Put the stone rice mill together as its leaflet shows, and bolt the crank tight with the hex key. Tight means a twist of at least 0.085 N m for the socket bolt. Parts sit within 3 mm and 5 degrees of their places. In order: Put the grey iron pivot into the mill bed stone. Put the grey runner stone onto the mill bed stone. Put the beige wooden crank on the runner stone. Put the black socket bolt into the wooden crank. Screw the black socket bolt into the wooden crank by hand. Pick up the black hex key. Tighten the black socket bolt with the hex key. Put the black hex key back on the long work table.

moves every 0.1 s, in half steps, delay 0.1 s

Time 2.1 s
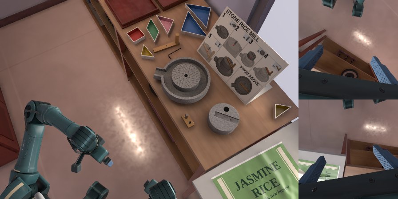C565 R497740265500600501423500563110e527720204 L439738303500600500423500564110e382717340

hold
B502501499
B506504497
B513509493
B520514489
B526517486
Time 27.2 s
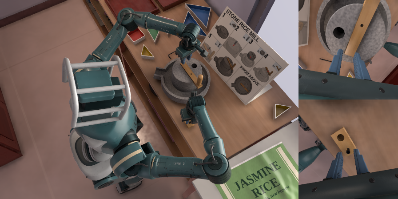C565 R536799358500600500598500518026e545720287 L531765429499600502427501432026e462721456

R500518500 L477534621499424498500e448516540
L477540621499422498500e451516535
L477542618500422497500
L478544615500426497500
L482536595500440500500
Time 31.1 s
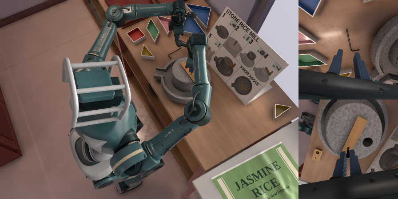C565 R537761410500600500538500592009e532714336 L523778470500600500510500401026e448729467

R502514499
R502526499
R503532500
R500528500
R500526500
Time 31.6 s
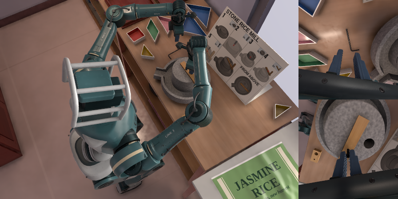C565 R537766410500600500539500592009e534717335 L523778470500600500510500401026e448729467

R500524500
R500516500
hold
hold
R501506502500548500500e494488499
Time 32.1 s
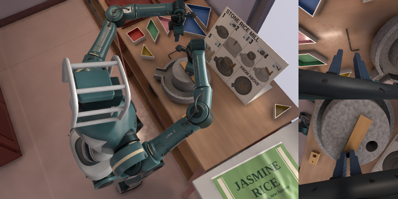C565 R537769410500600500539500592008e535718335 L523778470500600500510500401026e448729467

R501506502499596498500
R503506500499616498500
R503506500500610500514
R503506500500570500500
R502502499500526500500 L501506502500496500500
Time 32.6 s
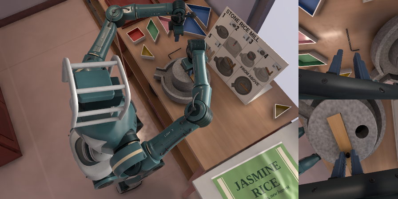C565 R538770410500600500595500532022e533714335 L523779470500600500510500401026e448729467

R501500489499506498489 L498530504500474500500
R504500479 L499560508500452500500
R507500487500500500500 L499574511500440500500
R507500500 L499568511502442499500
R500500523 L498542507502464499500
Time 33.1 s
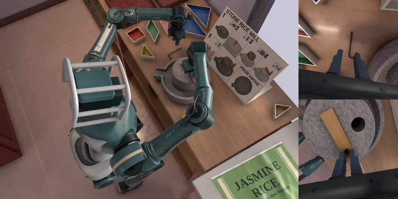C565 R538770407500600500596500529011e534714333 L523792472500600500549500413026e447735468

R492500539 L500516503500488500500
R487500533 L501502502
R489500509
R497500480
R506500462
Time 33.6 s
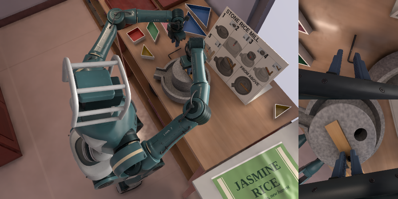C565 R537770411500600500596500529012e532714336 L523795473500600500553500415026e447735469

R511500469
R511500491
R503500523
R490500540
R489500531
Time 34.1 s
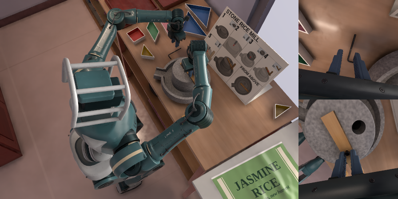C565 R537770411500600499596501530011e532715336 L523794472500600500553500415026e447735468

R489500509
R497500480e507486477
R506500462
R511500469
R511500491
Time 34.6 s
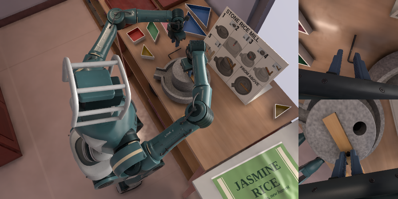C565 R538770408500600500596500529011e534713332 L523794472500600500553500415026e447735468

R503500520
R492500539
R489500531
R489500509502500499500
R497500480
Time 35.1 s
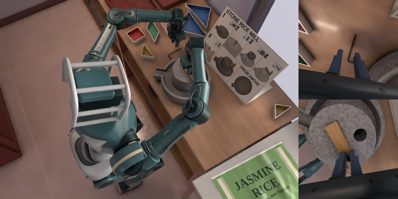C565 R536770412500600500596500530011e531714337 L523795473500600500553500415026e447735468

R508500461
R511500469
R513500490
R503500520
R492500539
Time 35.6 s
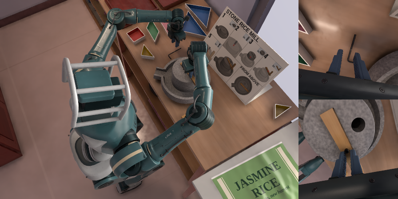C565 R538770409500600500595501530012e533714334 L523794472500600500553500415026e447735468

R489502531
R489502509
R497500480
R505500461
R504500466
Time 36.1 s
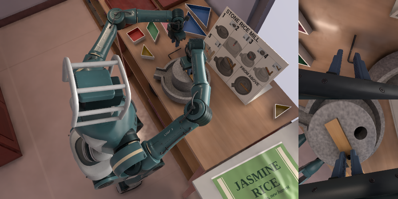C565 R537770409501600501595499530012e534714333 L523795473500600500553500415026e447735469

hold
R496500495
hold
L502502499
R503500500 L504520495
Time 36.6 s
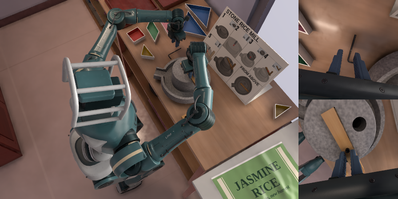C565 R538770407501600500596499529011e534713332 L523795472500600500553500415026e448735468

R508500507 L508542491500502500500
R502500526 L510552490500504500500
R493500540 L508550494
R487500533 L504544499
R489500509 L500536500500500500474
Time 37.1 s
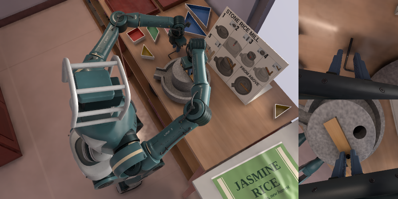C565 R537770412500600499595501530011e531715338 L525807471500600500552500414026e450741468

R499500478 L502518499
R508500461e515484461 L500506500
R512500470 Le502492499
R512500493
R501500522 L497506502
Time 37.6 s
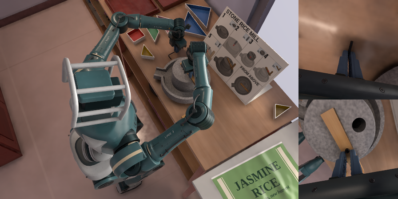C565 R538770407500600500595500530012e534713332 L525808470501600500552499414005e451740468

R492502539
R489502531
R489500509
R497500480
R506500462
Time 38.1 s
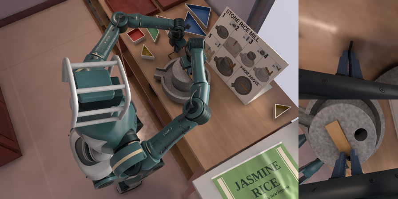C565 R537770411501600501595499530012e532714336 L525808470501600500552499414005e450740468

R512500470
R512500493
R503500523
R493500540
R496500534
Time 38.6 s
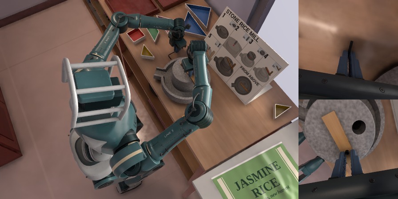C565 R537770411500600499595501530012e532714336 L525808470501600500552500414005e451740468

R501502517
hold
hold
R498500501 L498480501
R494500495 L497452500500498500500
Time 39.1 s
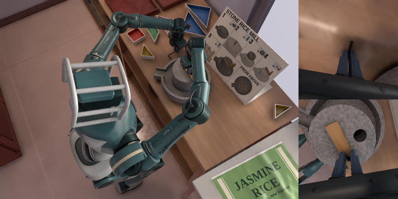C565 R537770413500600500595500530011e531715338 L525807471500600500552500414005e450740468

R497500477 L496430495496490498500
R508500461 L490424490490482497500
R513500467 L487422483484472495500
R513500490 L480420475477460493500
R504502522 L472410466464438492500
